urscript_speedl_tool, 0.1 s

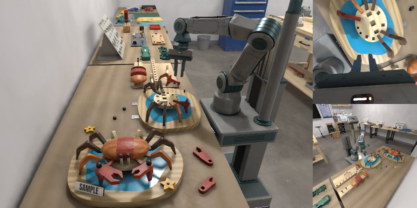R 111 446 1061, -5 99 -15, -96 -1 29, 20. Base. Camera 593, 0 50 86, 100 0 0

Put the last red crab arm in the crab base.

speedl(in_tool([-0.088, 0.032, 0.007, -0.15, 0.09, 0.59]), a=5)
rq_move(208)
set_base([0.000, 0.000, 0.00])
